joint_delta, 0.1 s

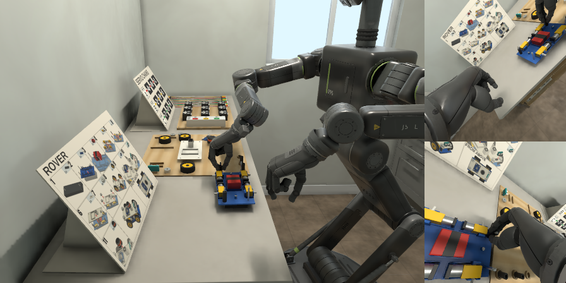R joints 78 8 -94 89 41 -95 107, 495 22 60, 0 0 -100, 91 -41 0, 4, tips 15 37 124, 24 55 126, 6 55 125, -10 42 56, -22 42 51. L joints 116 85 -120 111 90 -48 0, 428 382 152, 0 0 -100, -91 42 0, 15, tips 15 -26 124, 16 -68 125, 6 -44 74, -10 -40 66, -21 -39 60. Torso joints 337. Base. Camera 720 980 551, -19 -91 -38, -98 20 0

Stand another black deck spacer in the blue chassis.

R501500501500501499499500t500499500i500501500m500501500r500499500l501500500 L500500500500500500500499t500500500i500500500m500501500l500500499 B500500500
